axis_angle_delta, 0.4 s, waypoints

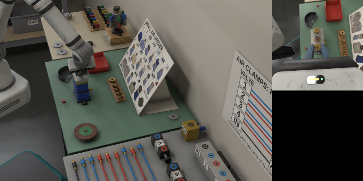R 318 -290 166, 29 49 -82, 87 -50 1, 24. Base. Camera -528 -1378 1128, 59 52 -62, 67 -74 1

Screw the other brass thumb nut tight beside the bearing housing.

position: -0.1 0.0 -1.0; rotation: 0.65 0.07 0.75 0.5; gripper: 0.0
base: 0.0 0.0 0.0
